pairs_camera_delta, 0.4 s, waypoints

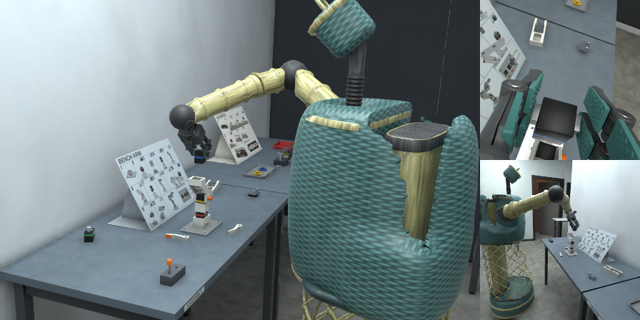R -147 -42 1980, 20 44 88, 96 11 -28, 45. Base. Camera 764, 3 -97 -25

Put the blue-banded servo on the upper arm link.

position x=-3 y=+39 z=-49 rotation rx=-0.6 ry=+4.1 rz=+0.8 grip=-10 | base forward=+0 left=+0 turn_left=+0.0
